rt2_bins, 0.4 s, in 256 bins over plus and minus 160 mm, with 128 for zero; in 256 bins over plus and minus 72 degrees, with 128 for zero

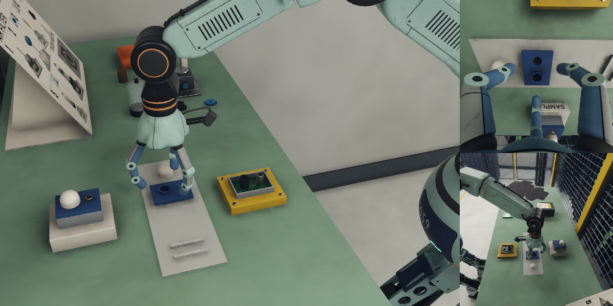R 590 -47 47, 1 0 -100, 33 94 1, 76, tips 0 -46 147, 40 23 147, -40 23 147. Base. Camera 552 716 620, -9 -82 -57, -99 12 -1

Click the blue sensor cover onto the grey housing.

0 127 128 122 128 128 128 117 128 128 128 128 128 128 128 128 128 128 128 128
